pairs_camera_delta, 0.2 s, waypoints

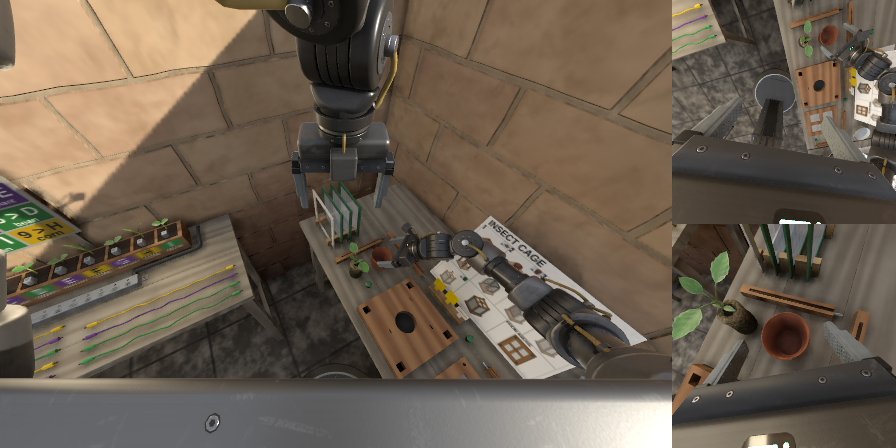R 192 106 835, -57 18 80, 53 -67 52, 106. L 9 -41 371, 0 62 79, 100 0 0, 110. Base. Head 0 52. Camera 829, 0 -62 -79

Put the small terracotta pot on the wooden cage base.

R: position x=-11 y=+6 z=+21 rotation rx=+0.0 ry=+0.1 rz=+0.0 | L: position x=+0 y=+0 z=+0 | base forward=+0 left=+0 turn_left=+0.0
